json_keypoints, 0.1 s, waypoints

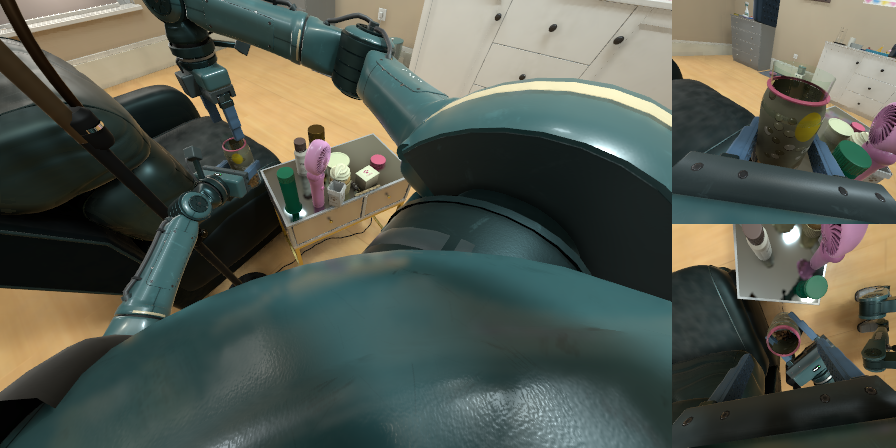R 566 -249 283, 0 0 -100, -100 7 0, 87. L 569 -253 169, 46 -86 -24, -88 -47 0, 59. Camera 76 -54 571, 37 -43 -83, -76 -65 0
{"right": {"points": [566.1, -249.6, 402.7, 619.7, -253.0, 282.7, 512.5, -245.3, 282.7]}, "left": {"points": [514.3, -150.4, 197.7, 534.1, -271.8, 168.4, 604.2, -234.4, 168.7]}}

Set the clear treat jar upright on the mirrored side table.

{"right": {"points": [565.0, -250.1, 403.4, 617.9, -253.2, 283.3, 511.6, -246.2, 283.6]}, "left": {"points": [514.7, -150.5, 198.8, 538.0, -269.6, 169.1, 599.8, -237.1, 169.2]}}
